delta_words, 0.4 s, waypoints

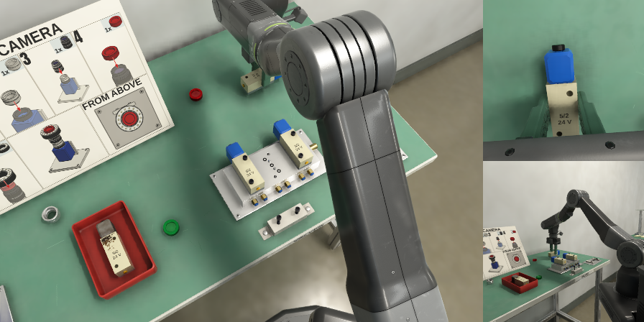R 42 730 625, 0 100 -1, 53 -1 -85, 32. Base. Camera 1594, -1 88 47, 100 1 0

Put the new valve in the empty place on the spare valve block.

R up 83 near 25 ccw 9 close 32 B500500500
